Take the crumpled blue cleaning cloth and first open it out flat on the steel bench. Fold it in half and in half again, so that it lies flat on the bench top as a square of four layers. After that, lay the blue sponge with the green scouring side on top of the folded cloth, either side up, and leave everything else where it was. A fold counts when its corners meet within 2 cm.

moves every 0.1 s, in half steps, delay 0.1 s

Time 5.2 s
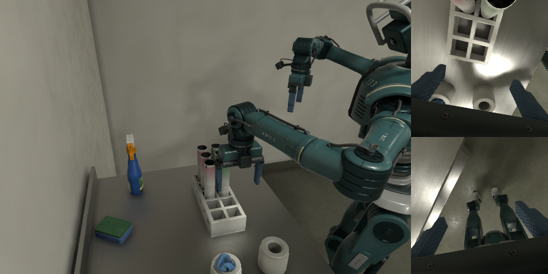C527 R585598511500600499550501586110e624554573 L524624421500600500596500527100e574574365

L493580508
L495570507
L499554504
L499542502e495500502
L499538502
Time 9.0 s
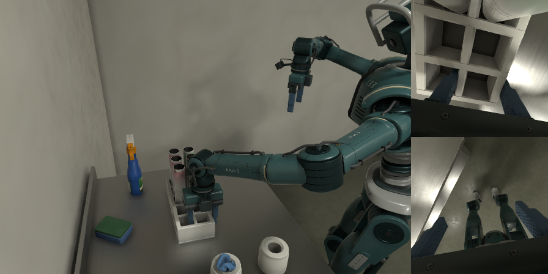C527 R584598511500600499550501586110e624555573 L498655417500600501597500526061e561581379

L466500489
L469500490
L482500495
hold
hold
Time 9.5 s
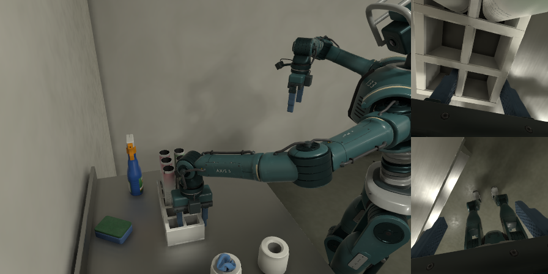C527 R584598511500600499550501586110e624555573 L491655415500600501597499526061e557582384

L498500499497498501516
hold
L500500500
hold
L501496498
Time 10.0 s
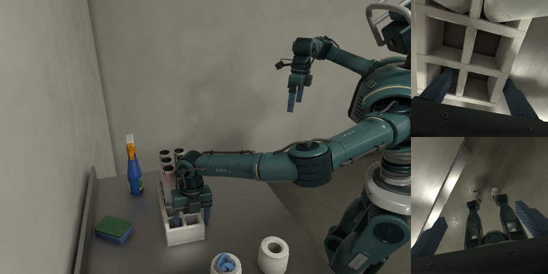C527 R584598511500600499550501586110e624555573 L491655415500600500596500526077e557582384

L500472500
L500446500
L503428497
L507424488500496500495
L511442478500478500500
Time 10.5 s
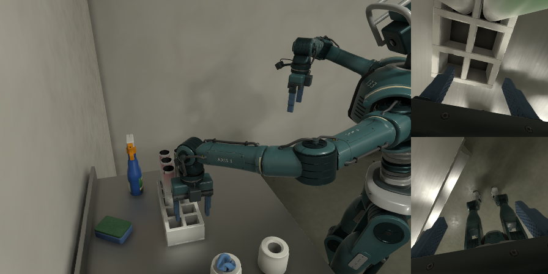C527 R584598511500600499550501586110e624555573 L491643414499600500596501527077e558579382

L517466472501460498490
L523482464501450498500
L525488458500446500494
L526490454500444500500
L527492453500444500494
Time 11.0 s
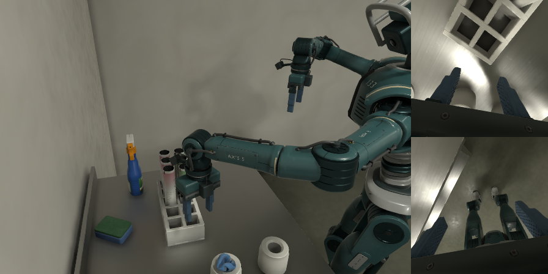C527 R584598511500600499550501586110e624555573 L497635404500600500577500564060e564576374

L526494454500444500500
L527494453500444500494
L529492453500446500500
L528492455500446500494
L526492454500444500500
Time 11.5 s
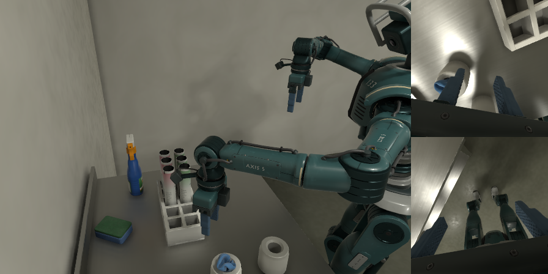C527 R584598511500600499550501586110e624555573 L505633391500600500534500594043e574575365

L527492453500444500494
L527492453500446500500
L525492458500450500500
L519494467500460500500
L514496475500470500500
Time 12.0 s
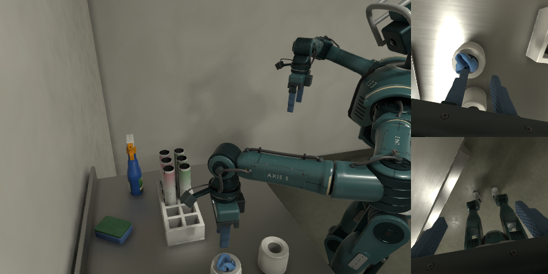C527 R584598511500600499550501586110e624555573 L512630379500600500484500599036e583574358

L508498486500484500500
L503500497500496500497
hold
hold
hold
